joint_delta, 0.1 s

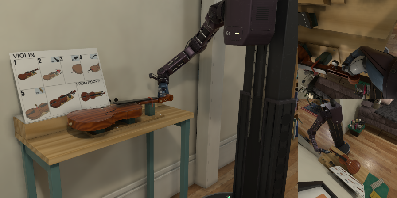R joints -21 56 -7 71 125 -59 62, 305 -345 879, 40 91 -6, 2 -8 -100, 2, tips 13 32 104, 17 47 105, 6 46 104, -8 36 47, -18 35 43. Torso joints 818. Base. Camera 948 1013 1248, -38 -89 -24, -92 39 -1

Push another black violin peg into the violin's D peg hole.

R503500501490502494495498t499509496i499495498m499496498r500500500l500500500 B500500500
